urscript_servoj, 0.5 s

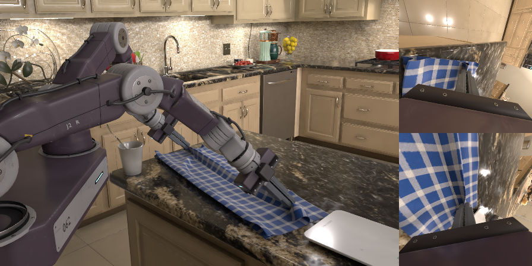R joints -43 69 60 -60 27 -29, 602 175 39, 67 9 -73, 61 49 62, 2. L joints 75 52 105 113 32 -60, 315 651 36, 61 38 -70, 60 36 72, 2. Torso joints 739. Camera 410 -694 480, -3 96 -28, 100 2 -3
servoj([-0.7443, 1.2056, 1.0403, -1.0533, 0.4653, -0.5083]) # right
rq_move(250) # right
servoj([1.3152, 0.9162, 1.8277, 1.9703, 0.5663, -1.0552]) # left
rq_move(249) # left
set_torso([0.739])

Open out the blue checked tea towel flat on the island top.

servoj([-0.7431, 1.2486, 0.9764, -1.0198, 0.4755, -0.5473]) # right
rq_move(255) # right
servoj([1.2921, 0.9514, 1.7810, 1.9814, 0.5545, -1.0429]) # left
rq_move(255) # left
